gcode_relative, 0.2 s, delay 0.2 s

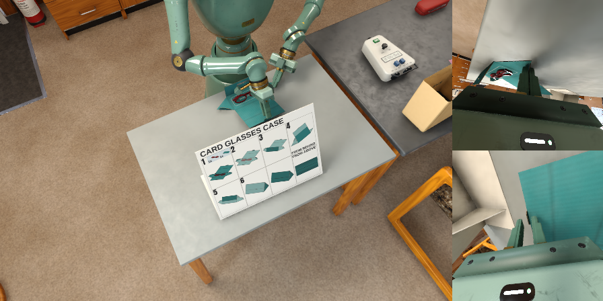R 531 -122 66, 50 0 -87, -87 -1 -50, 18. L 386 2 17, 34 -59 -73, 87 50 0, 0. Base. Camera 1178 -553 1201, -45 17 -88, 45 89 -6

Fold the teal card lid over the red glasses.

T1 G91 G1 X-1.4 Y0.1 Z5.8 A0.1 B2.8 C0.5 S17.9
T2 G91 G1 X0.0 Y0.0 Z0.0 A0.0 B0.0 C0.0 S0.0
